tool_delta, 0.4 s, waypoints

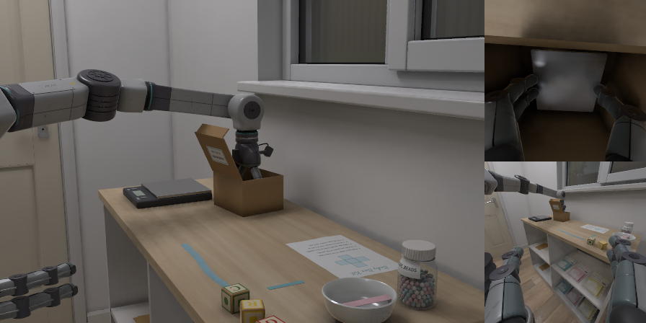R -263 236 572, 36 7 93, 93 -7 -35, 126, tips 0 -75 146, 12 74 147, -12 74 147. L 9 361 1403, 0 100 0, 54 0 -84, 85, tips 0 53 146, 12 -50 147, -12 -49 147. Camera 388, 0 19 98, 100 1 0

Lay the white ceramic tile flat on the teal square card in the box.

R500500500 L500500501500500500511t500505500i500495500m500494500
